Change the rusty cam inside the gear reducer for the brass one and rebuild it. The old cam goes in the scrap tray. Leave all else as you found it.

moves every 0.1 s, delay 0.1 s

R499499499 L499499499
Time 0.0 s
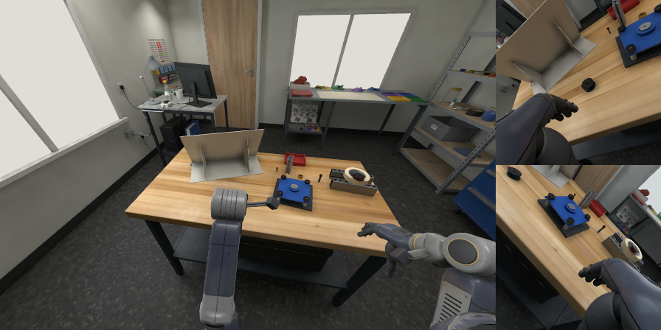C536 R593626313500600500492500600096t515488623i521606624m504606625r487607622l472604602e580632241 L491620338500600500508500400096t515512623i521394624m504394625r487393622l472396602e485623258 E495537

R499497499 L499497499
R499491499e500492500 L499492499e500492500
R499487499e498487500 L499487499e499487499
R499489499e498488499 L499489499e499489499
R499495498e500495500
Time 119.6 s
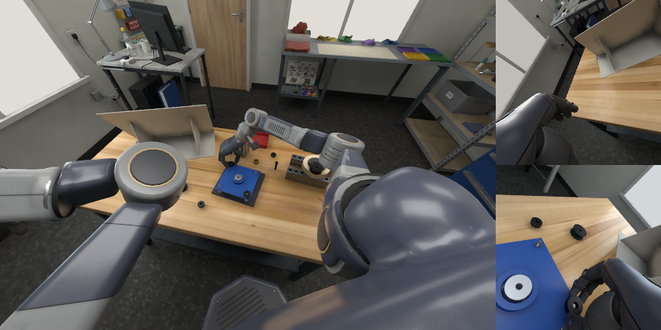C549 R480642375500600501404500471020t515528624i524563625m506563625r490542556l478542551e562584335 L386578292500600500550500414096t515512623i521394624m504394625r487393622l472396602e463554289 E470550

R500500498500447499500
R500500498500450499500
R500499497500467499500
R500499497500487499500
hold
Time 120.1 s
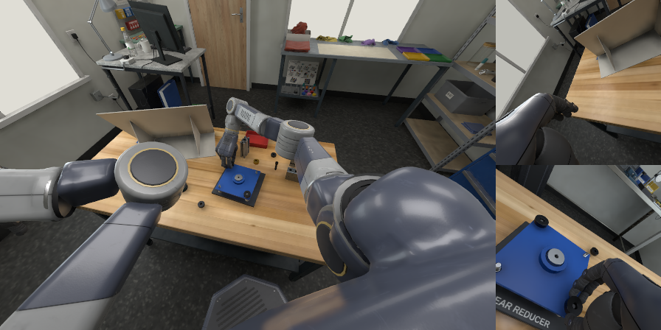C549 R481642374499600500461500408020t515527624i524563625m506562625r490542556l478542551e531577340 L386579291500600500550500414096t515512623i521394624m504394625r487393622l472396602e463554289 E470550

hold
R500499498501501499500t501515496i499493498m500494498r500501499
R500500498501504499500t501506499i499497499m500498499
R500500498500513500500t500499500i500501500m500501500r500499500e516501501
R500500498500524500500t500498500i500502500m500502500r500499500
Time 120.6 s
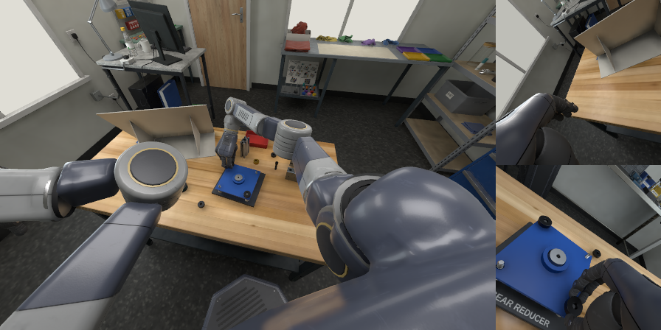C549 R481642374500600501462501408021t515527624i524563625m506563625r490543556l478542551e530577340 L386578291500600500550500414096t515512623i521394624m504394625r487393622l472396602e463554289 E470550

R500500499500539500500t500498500i500503500m500503500
R500500499500550500500t501497500i500504500m500504500e562517489
R501499499501555501500t501497500i500506500m500506500r500498502l501498502
R500498499501554501500t500499500r500499506l500499503e553510482
R499497499500549501500r500499505l500498506
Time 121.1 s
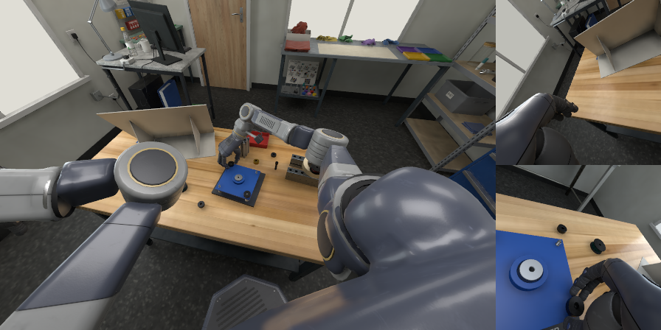C549 R481642374501600501409501459030t515523624i524568625m506568625r490541557l478541552e558584336 L386578291500600500550500414096t515512623i521394624m504394625r487393622l472396602e463553289 E470550

R499498499500543501500l500499504
R499500499501539501500r500500502
R500500499501538500500r500500502l501500502e512504492
R500499499500537500500r500500502e505511492
R500498499500537501500r500500502
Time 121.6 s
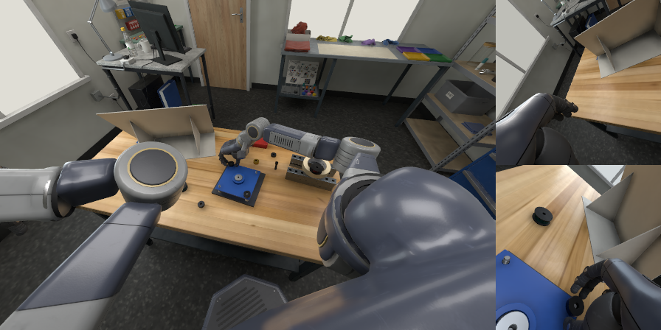C549 R481642374501600501408500538033t515523624i524570625m506571625r490540563l478539557e573585329 L386578292500600500550500414096t515512623i521394624m504394625r487393622l472396602e463554289 E470550

R500499500500539500500r500500502l500500501
R500499500500541500500r500500502
R499499500501544500500
R500500500501550499500l500500501e464516508
R500500499500555499500
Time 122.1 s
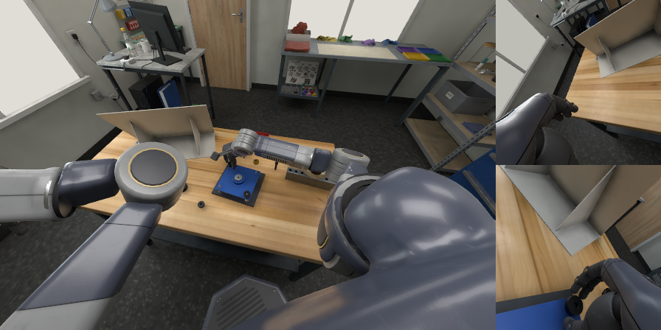C549 R480642375499600500458500591033t515523624i524570625m506571625r490540566l479539559e568593328 L386579292500600500550500414096t515512623i521394624m504394625r487393622l472396602e463554289 E470550

R500499499500557500500e446509510
R501499499500557499500
R501499498500557499500e442500506
R501500497500556499500
R501500498499553499500e448493501
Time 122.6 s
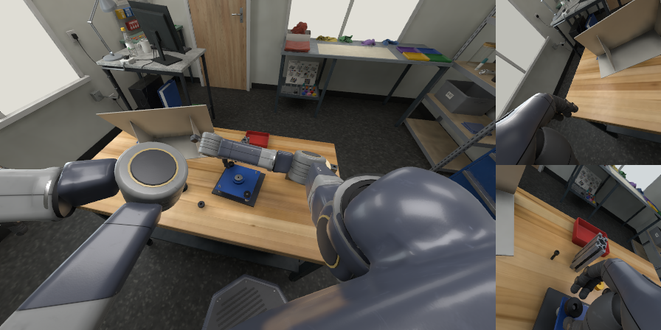C549 R481642375499600501558500581033t515523624i524570625m506571625r490540566l478539560e541598332 L386579292500600500550500414096t515512623i521394624m504394625r487393622l472396602e463554289 E470550

R500501497499548499500e459476507
R500499497500531499500e476475509
hold
hold
hold
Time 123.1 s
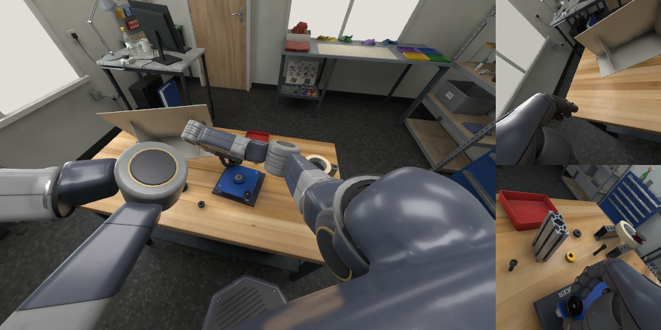C549 R481642374500600501597499526033t515523624i524570625m506571625r490540566l478539560e525590334 L386578291500600500550500414096t515512623i521394624m504394625r487393622l472396602e463553289 E470550

hold
hold
hold
R500499500
hold
hold
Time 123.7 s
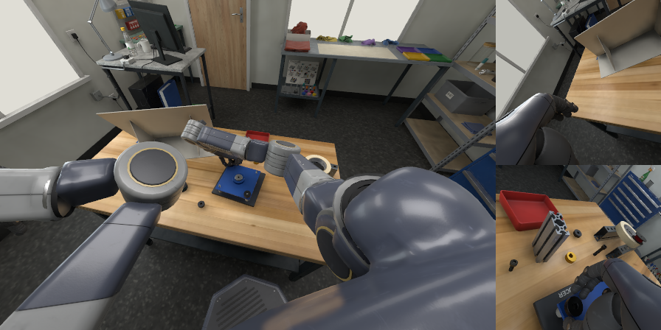C549 R481642375500600501596500527033t515523624i524570625m506571625r490540566l478539560e524590334 L386578291500600500550500414096t515512623i521394624m504394625r487393622l472396602e463553289 E470550

hold
Rt500505500i500495500m500495500
hold
Rt500505500i500495500
Rt500499500i499495500m500495500
Rt500499500i500495500
Ri500497500m500495500
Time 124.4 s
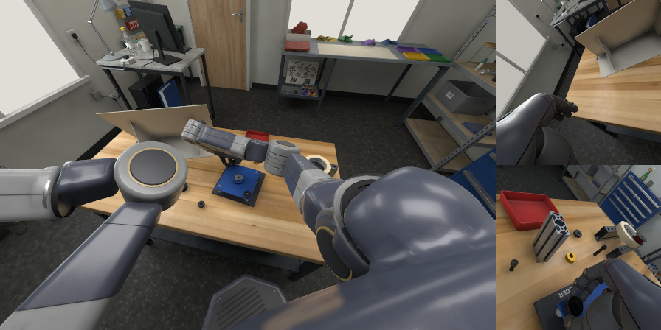C549 R481642375500600501596500527024t515526625i524565625m506565625r490540566l478539560e524590334 L386578291500600500550500414096t515512623i521394624m504394625r487393622l472396602e463553289 E470550

Rt501508498m500499499l501500499
Rt501516496i499496498m500497498r500500497l501500497
Rt502521495i498493498m500494497
Rt501518495i498493497m500493497r500500497l500500497
R501499499500492500500i498492497m500492497r500500497l500500498
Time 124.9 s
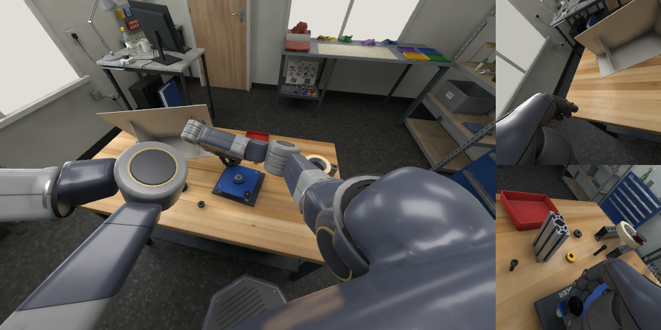C549 R481642375500600501596500527021t515528624i524563625m506564625r490540564l479539557e524590334 L386578291500600500550500414096t515512623i521394624m504394625r487393622l472396602e463553289 E470550

R501499499500473500500i499491497r500500497l500500498
R501499500500457500500r500500497l501501498e536501504
R501499500500450500500r500500497l501501498
R501499500500447500500e549495502
R500500500500446500500i498493498r500501498l500500498
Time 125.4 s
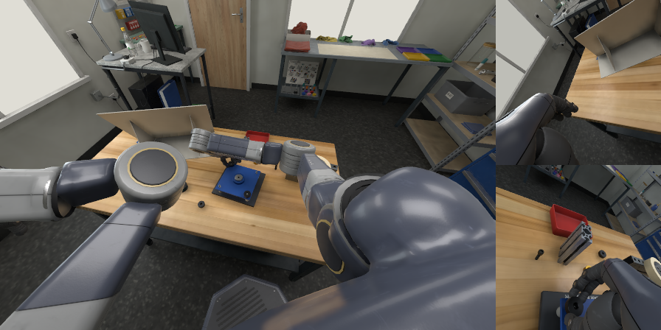C549 R481642375500600500567500574020t515528624i524562625m506563625r490540559l479540554e538591335 L386579291500600500550500414096t515512623i521394624m504394625r487393622l472396602e463554289 E470550

R500500500500445500500e553490496
R500499499500445500500
R500500499500447500500r499501499l500501499e546485491
R500500499500450500500
R500500499499453500500e527472498
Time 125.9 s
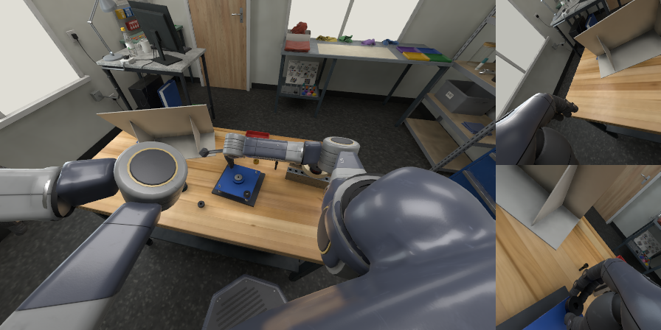C549 R480642375501600500472500596020t516528624i524563625m506563625r490541557l479541552e565585333 L386578292500600500550500414096t515512623i521394624m504394625r487393622l472396602e463553289 E470550

R500500499499459501500r500501499l500501499
R500500499500466501500
R500500500500468500500
R500500500500468500500
R500500500500468500500
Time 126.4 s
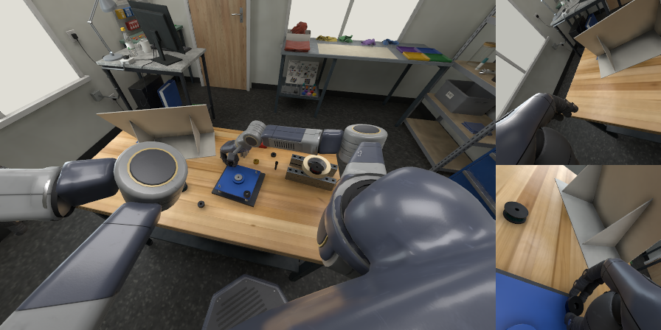C549 R480642375501600501414500551020t516528624i524563625m506563625r490542556l478542551e574575332 L386578292500600500550500414096t515512623i521394624m504394625r487393622l472396602e463553289 E470550

R500500500499467500500
R499499500499463500500
R499500500499456500500e466520507
R500500499499450500500t499517495r500501500
R500500499499447500500
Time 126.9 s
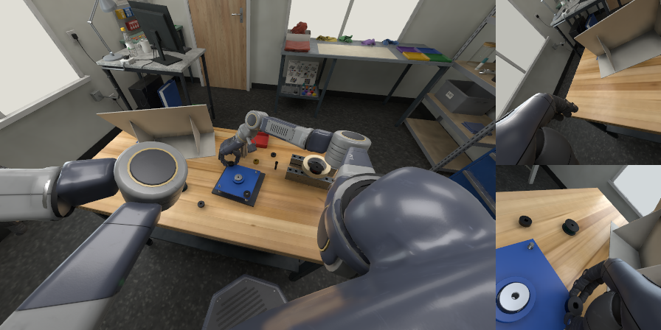C549 R480642375501600501401501484020t517528624i524563625m506563625r490542556l478542551e565583334 L386578292500600500550500414096t515512623i521394624m504394625r487393622l472396602e463553289 E470550

R500500499500447500500
R500500499500449499500
R500500499500454499500
R499499499499472499500
Rt498516496
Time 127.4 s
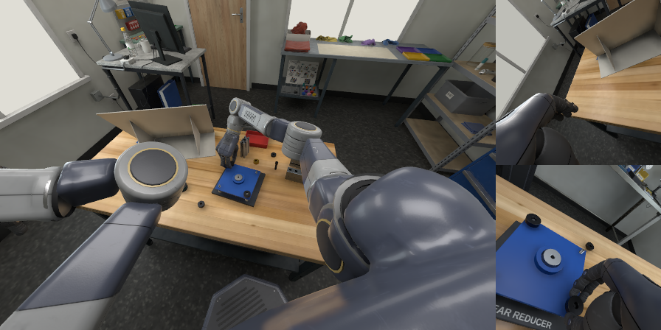C549 R481642375499600501456501410020t516528624i524563625m506563625r490543556l478542551e533578340 L386578292500600500550500414096t515512623i521394624m504394625r487393622l472396602e463554289 E470550

hold
hold
Rt499508498i500496499m500496499
R499500498500504500500t501500500i500500501m500499500e504498500
R499500498501513500500t501498500i500502500m500501500
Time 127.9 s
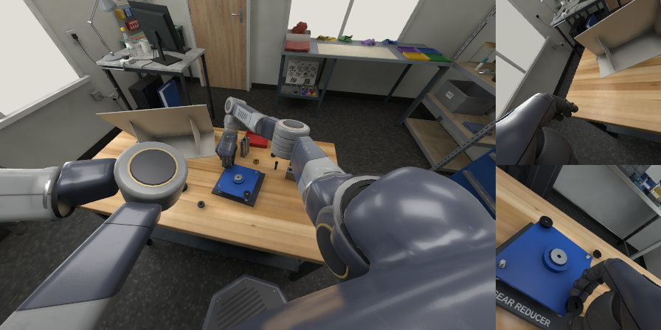C549 R481642375500600500464500407021t515528624i524563625m506564625r490543556l478542551e528577340 L386578292500600500550500414096t515512623i521394624m504394625r487393622l472396602e463554289 E470550

R499500498500524500500t500498500i499503500m500503500
R500500499500538500500t500497499i500503499m500504499
R501499499500549500500t500497500i500504500m500504500e561515490
R501498498500553501500i500504500m500503500
R500498498500554501500t500499500m500503500r500500503l500499501e553511482
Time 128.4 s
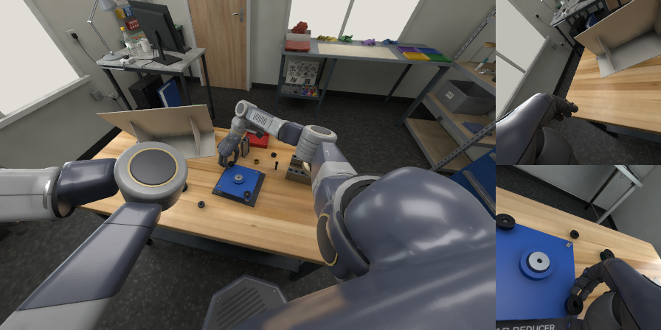C550 R481642375501600501420501440029t516524624i524568625m506568625r490543556l478542551e551582338 L386578291500600500550500414096t515512623i521394624m504394625r487393622l472396602e463553289 E470550

R499498499500549501500m500502500r500498506l501498505
R499499499500543501500t499500500r500499504l500498504e530498488
R499499499501540501500r500498506l500498506
R499499499501538501500l500499504e514495495
R500499498500536501500r500498503l501499504
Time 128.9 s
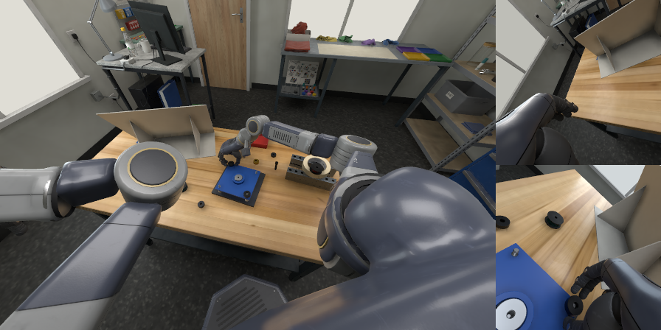C549 R480642375501600501403500524033t515523624i524570625m506570625r490541562l478540556e572583331 L386578292500600500550500414096t515512623i521394624m504394625r487393622l472396602e463554289 E470550

R500499498499535500500r500500502l501500502
R500499499500537500500
R499500500501539500500
R499499500501541500500
R500499500500547500500
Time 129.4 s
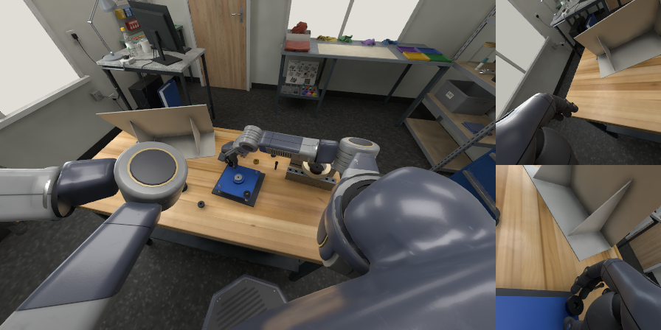C549 R480642375500600500440500580033t515523624i524570625m506570625r490540566l479539560e572585330 L386578292500600500550500414096t515512623i521394624m504394625r487393622l472396602e463553289 E470550

R501499500500554500500e456516509
R501500499500557499500
R500500499500557499500e442508509
R500500498500557499500
R501499498500557499500e442501502
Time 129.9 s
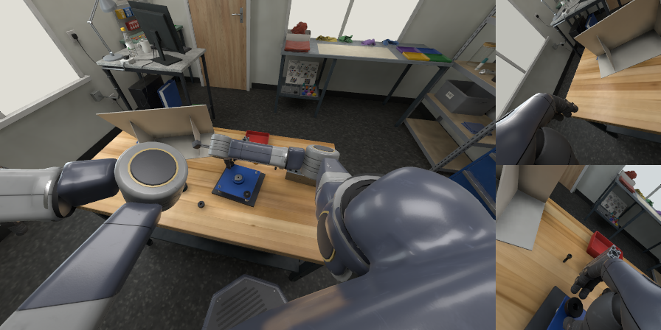C549 R481642375499600501533500594033t515523624i524570625m506570625r490540566l479539560e549594333 L386579292500600500550500414096t515512623i521394624m504394625r487393622l472396602e463554289 E470550

R501500497499556499500
R501500497499554500500e451489500
R501500496499536500500e469486503
R500499498500514500500e487491502
hold
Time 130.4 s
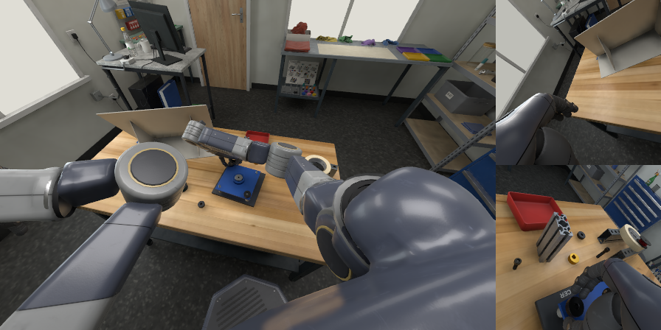C549 R481642375500600501596500528033t515523624i524570625m506570625r490540566l479539560e525591334 L386579291500600500550500414096t515512623i521394624m504394625r487393622l472396602e463554289 E470550

R501499499
Rt500503500i500497500m500498500
Rt500505500i500495500m500496500
Rt500505500i500495500m500496500
Rt500505500i500495500m500496500
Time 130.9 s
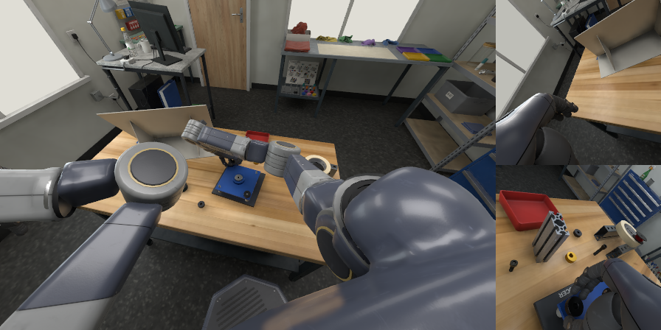C549 R481642375500600501597500526028t515525624i524568626m506569625r490540566l479539560e524591334 L386579291500600500550500414096t515512623i521394624m504394625r487393622l472396602e463554289 E470550

Rt500499500i500495500m500496500
Ri500494500m500496500
Rt500502499i500498499m501500500
Rt501510498i499497499m500499499r500500499l500500499
Rt501516496i499495498m500496498r500500497l500500498
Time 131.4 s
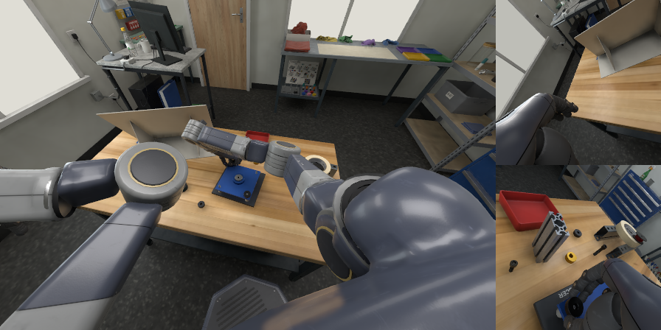C549 R481642375500600501597500526023t515525625i524562626m506564625r490540566l479539560e524591334 L386579291500600500550500414096t515512623i521394624m504394625r487393622l472396602e463554289 E470550

Rt502520494i499492497m499493497l501500497
R501499499500499499500t502518495i499491497r500500497
R501499499500484499500r500500497l501500497
R501499499500465500500
R501499499500453500500r500500497l500500498e541501505
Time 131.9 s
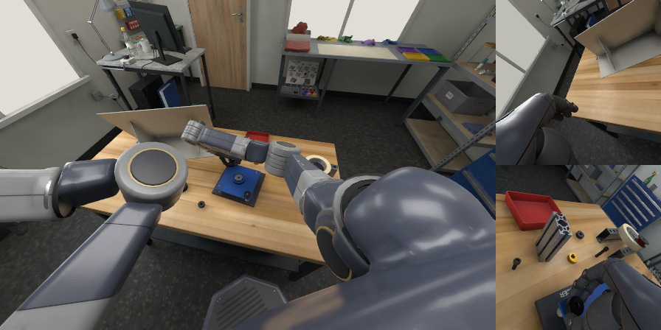C549 R481642375500600500593500536020t515528624i524563625m505564625r490540562l479539556e527591334 L386579291500600500550500414096t515512623i521394624m504394625r487393622l472396602e463554289 E470550

R501499500500448500500t501517495r500500497l500500498
R501499500500446500500e551495501
R501499500500446500500t500517495r499501498l500501498
R501499500500446500500e552489494
R501499500500446500500
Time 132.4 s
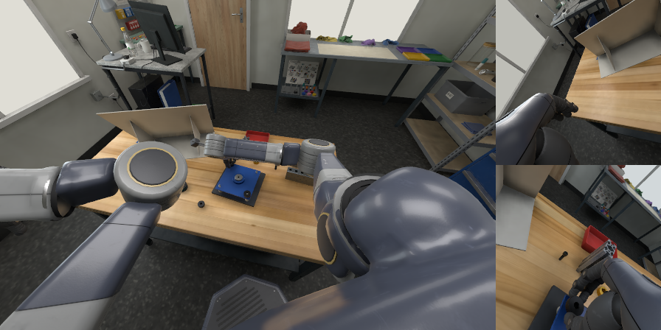C549 R480642375500600500524500597020t516528624i524562625m505564624r490540558l479539553e552590335 L386578292500600500550500414096t515512623i521394624m504394625r487393622l472396602e463553289 E470550

R500500500500448500500m501494498r500501499l500501499e542485491
R500500499500450500500e533475496
R500500499500455500500e523470500
R500500500499463501500t500517495r500501499l500501499
R500500500499467501500
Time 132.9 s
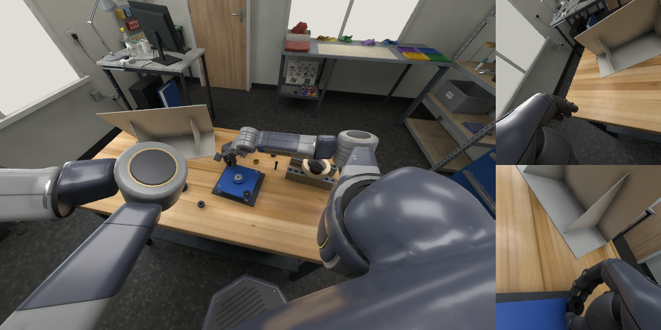C549 R480642375501600501435500576020t516529624i524562625m506564625r490542557l478541552e572578332 L386578292500600500550500414096t515512623i521394624m504394625r487393622l472396602e463554289 E470550

R500500500500468501500
R500500500500468500500
R500500500500468500500
R500500500500467500500
R499499500499460500500e474522504
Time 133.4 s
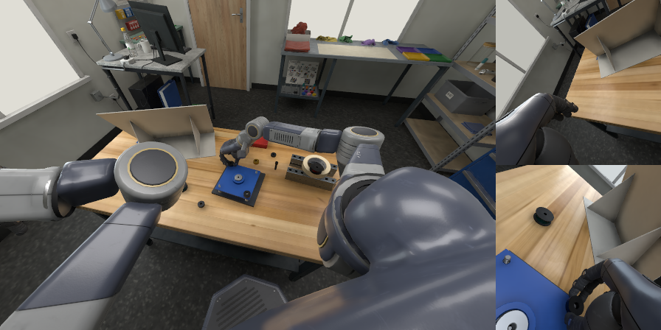C549 R480642375501600501403501524020t516528624i525562625m506564625r490542556l478542551e572578332 L386578292500600500550500414096t515512623i521394624m504394625r487393622l472396602e463554289 E470550

R499499500499452500500
R499500499499448500500
R499500499499446500500
R499500499499448500500
R499500499500451500500
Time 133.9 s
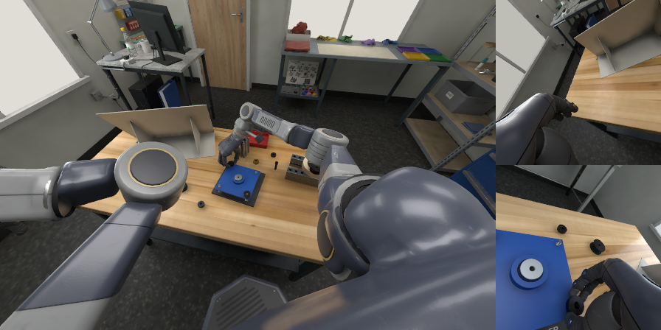C549 R481642375500600501420501440020t516529624i525563625m506564625r490542556l478542551e551582338 L386578292500600500550500414096t515512623i521394624m504394625r487393622l472396602e463554289 E470550

R499498498500461500500
R499495498499480499500
R499494498
hold
hold
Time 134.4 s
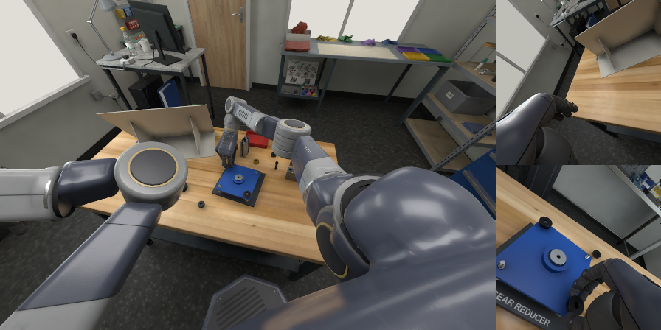C549 R481641375500600500463500407020t515529624i525563625m506565625r490542556l478542551e529577340 L386578291500600500550500414096t515512623i521394624m504394625r487393622l472396602e463554289 E470550

Rt500516496m500492497r500501500
hold
hold
R500493498
R498487497501503500500
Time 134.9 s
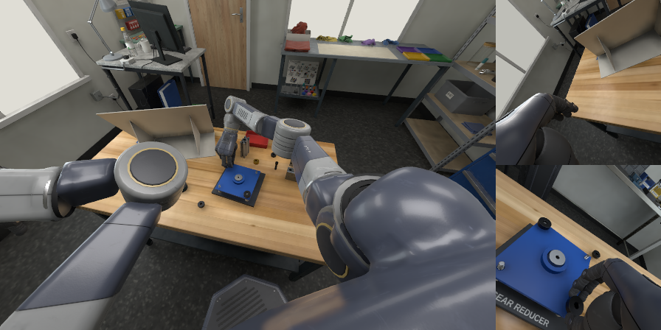C549 R481640375500600500463500407020t515529624i525563625m507565625r490543556l478542551e529576340 L386578291500600500550500414096t515512623i521394624m504394625r487393622l472396602e463553289 E470550

R492484496501518500500e525497503
R485485493500535500500e542502500
R476491490500544501500t502516495e542511497
R466497487500546501500e533514494
R458502485500545501500e520511495
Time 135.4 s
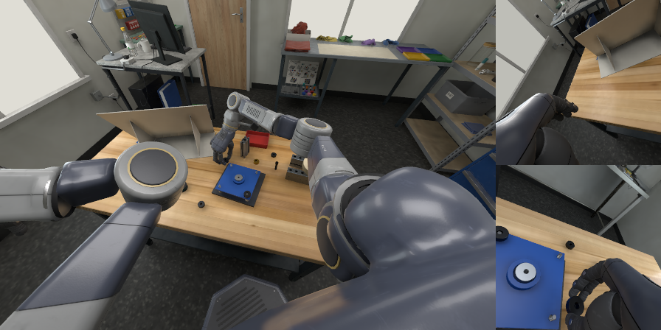C549 R474634372501600501427501431020t514529624i525562625m507565625r490543556l478542551e545577340 L386578291500600500550500414096t515512623i521394624m504394625r487393622l472396602e463553289 E470550

R455506485500544501500e511507496
R460511486501541501500e504504498
R466516488501538501500e498500500
R474520490500536501500e494502500
R481522493500535501500t503516495e491516496
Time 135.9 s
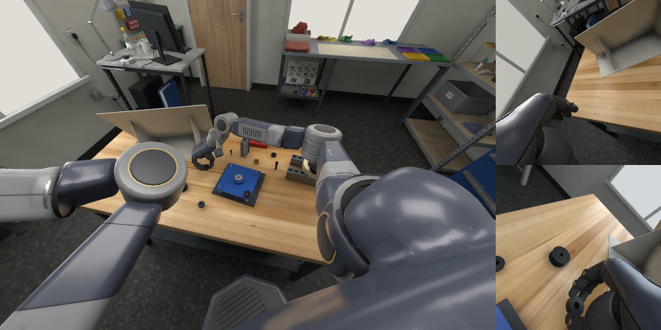C549 R453639366501600500400501504020t514529624i525562625m507565625r490543556l478542551e550580339 L386578291500600500550500414096t515512623i521394624m504394625r487393622l472396602e463554289 E470550

R487524494501535501500e489534489
R492522496501538501500e487539485
R495520498501540501500
R498516500502529500500
R500512500502512500500
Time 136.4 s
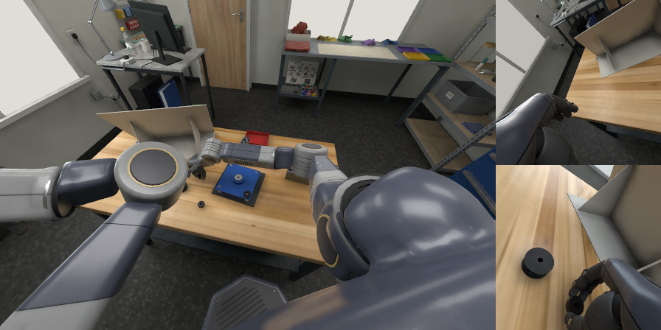C549 R446651363500600499425500567020t516529624i525562625m507565625r490543556l478542551e544594334 L386578291500600500550500414096t515512623i521394624m504394625r487393622l472396602e463554289 E470550

R500507500501503500500
R501503499
hold
hold
R500500499t502515496i498492498
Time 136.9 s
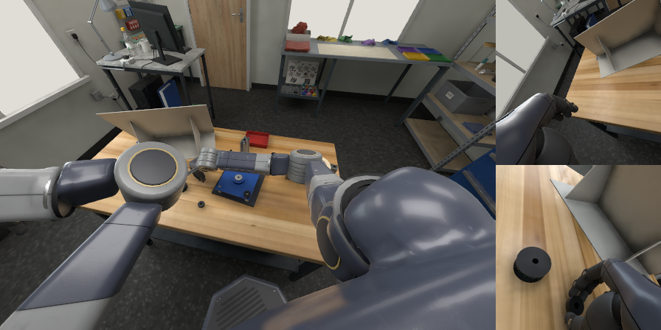C549 R446654364499600501433499574020t516529624i525563625m507564625r490543556l478542551e542597332 L386578291500600500550500414096t515512623i521394624m504394625r487393622l472396602e463554289 E470550

R500499499t501507499i499497499m500496499
Rt500499500i500501500m500501500
R501498499t500498500i500502500m500502500
R501488499t500497500i500503500m500503500
R502477499t500497500i500504500m500504500
R511469497t500492500i500510500m500509500r500499502l500499501
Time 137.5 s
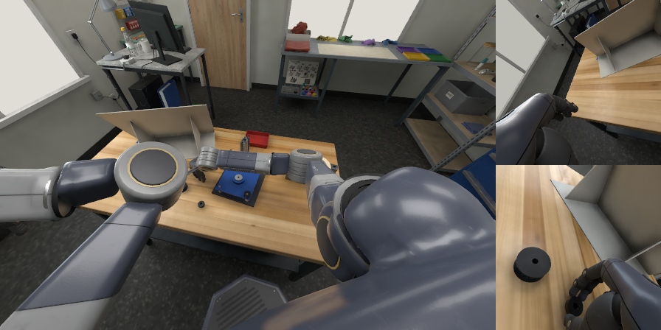C549 R446652364500600500433499574025t516526624i525565625m507567625r490543556l478542551e543596332 L386578291500600500550500414096t515512623i521394624m504394625r487393622l472396602e463554289 E470550

R524467495t500489500i500513500m500511500r500498506l501498505e523488504
R538468492i499510500r500499504l500499504e536488501
R549469490r500497504l501498504
R554470488r500498504l501498503
R554470488m500501500l501499503
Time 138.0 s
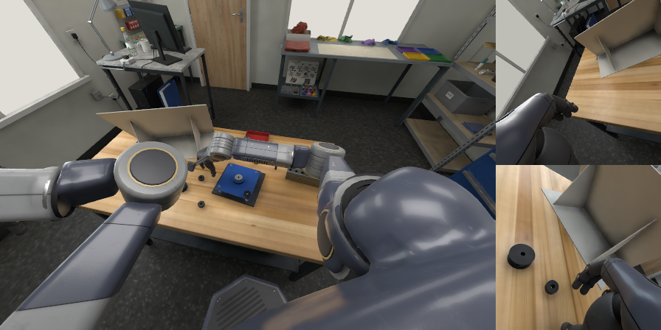C549 R462635361499600501433499575049t515515624i524579625m507579625r490541561l478540555e558591332 L386578291500600500550500414096t515512623i521394624m504394625r487393622l472396602e463553289 E470550

R549473490e544488484
R542477491r500501502l500500501
R533482492l500500501
R524486494l500500501
R513492497
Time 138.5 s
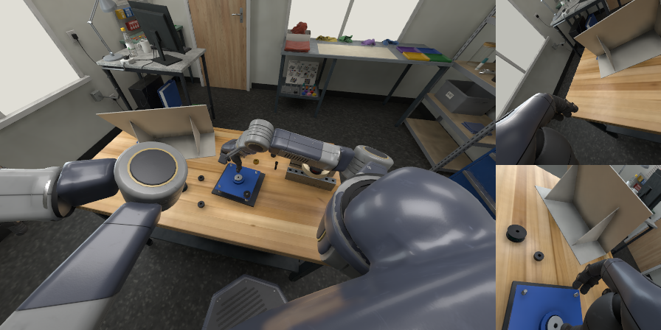C549 R486622356499600501433499575050t515514624i524579625m507579625r490540566l479539558e580587323 L386578292500600500550500414096t515512623i521394624m504394625r487393622l472396602e463554289 E470550

hold
hold
hold
R499499498
R497496499501499500500
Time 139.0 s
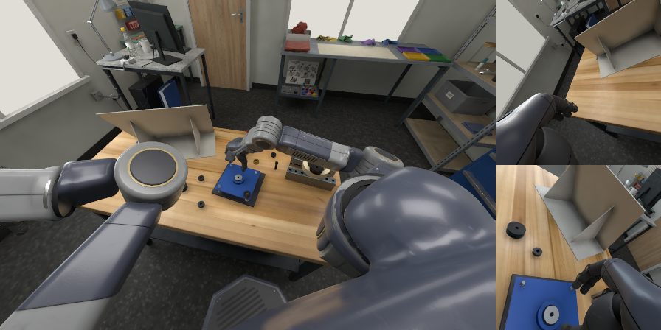C549 R490620356500600501433499574050t515514624i524579625m507580625r490540566l479539559e583586322 L386578292500600500550500414096t515512623i521394624m504394625r487393622l472396602e463554289 E470550

R492491500503498501500e493504504
R487486502504497502500e488511504
R483481502506496503500e483515504
R480477503507495504500e479518504
R479474503508495505500e475522503
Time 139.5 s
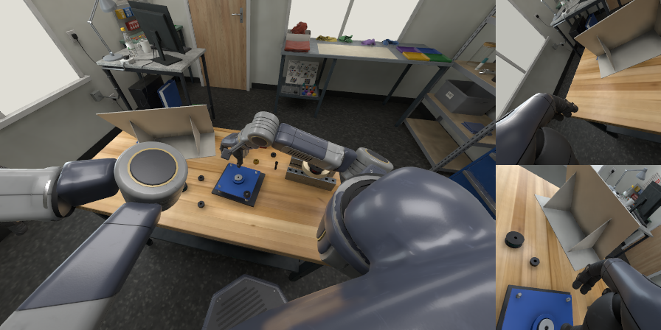C549 R484615357497600507430493571050t515514624i524579625m507580625r490540566l479539559e578590323 L386578292500600500550500414096t515512623i521394624m504394625r487393622l472396602e463554289 E470550

R479472503508496505500e471524502
R482472503508497505500e468525500
R486474503507498505500e466527496
R490478503506499505500e464528493
R495484504504501504500e463528489
